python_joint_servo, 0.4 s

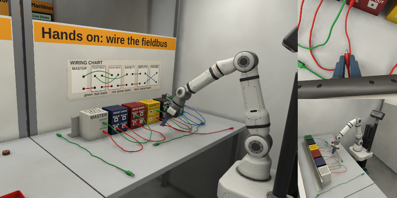R joints -3 11 119 22 25 -39, 579 60 75, 44 18 -88, 40 -92 1, 11. Torso joints 382. Base. Camera -142 1169 510, 59 -78 -21, -79 -61 6
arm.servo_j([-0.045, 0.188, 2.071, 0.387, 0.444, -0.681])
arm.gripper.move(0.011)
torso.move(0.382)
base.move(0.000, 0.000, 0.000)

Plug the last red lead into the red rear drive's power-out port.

arm.servo_j([-0.090, 0.328, 1.901, 0.016, 0.417, -0.034])
arm.gripper.move(0.000)
